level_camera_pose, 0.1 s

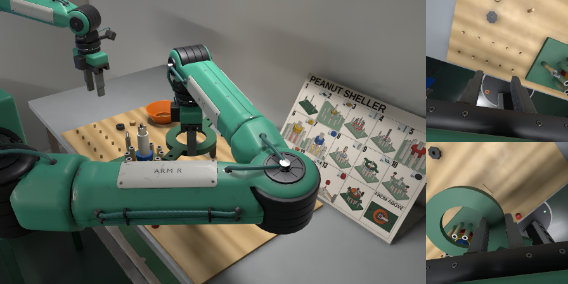R -45 520 781, 0 100 0, 6 0 -100, 25. L -349 522 1094, 0 100 0, 75 0 -67, 44. Camera 723, 1 54 84, 100 -1 0
R489630445500600500506500400025 L413631524500600500575500433044

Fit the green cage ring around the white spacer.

R486626449500600500518500402000
